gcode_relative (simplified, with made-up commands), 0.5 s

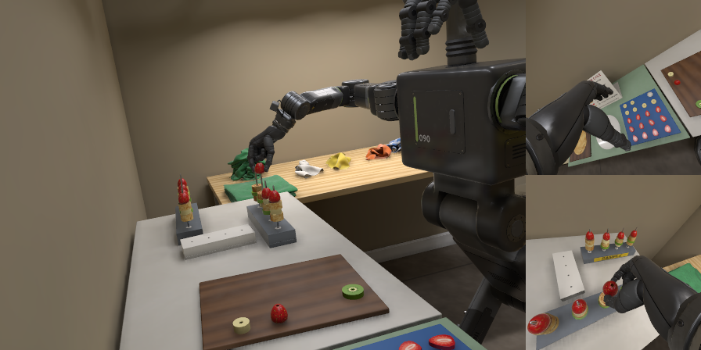R 346 -464 192, 29 25 -93, 64 -77 0, 15, tips 15 26 124, 15 68 125, 6 45 63, -10 42 56, -22 42 51. L 360 327 484, 0 0 -100, -100 1 0, 96, tips 15 12 123, 21 -106 124, 4 -106 125, -13 -107 122, -28 -104 102. Base. Camera 785 761 480, -33 -91 -23, -92 37 -13

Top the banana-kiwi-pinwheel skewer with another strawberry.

T1 G91 G1 X-0.3 Y-0.6 Z-12.0 A0.0 B0.0 C0.0 S0.0
